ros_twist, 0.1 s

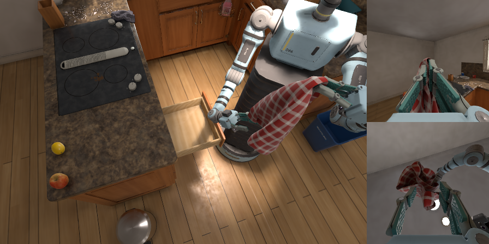R 468 -77 1202, 25 68 69, -94 34 0, 54. L 497 17 1556, 16 -95 26, -98 -17 -1, 3. Camera 923 -159 1970, -39 -20 -90, -45 89 0

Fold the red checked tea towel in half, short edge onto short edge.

right_twist: {linear: {x: 0.007, y: 0.009, z: 0.043}, angular: {x: 0.00, y: 0.00, z: 0.00}}
right_gripper: {position: 0.054}
left_twist: {linear: {x: 0.000, y: 0.000, z: 0.000}, angular: {x: 0.00, y: 0.00, z: 0.00}}
left_gripper: {position: 0.000}
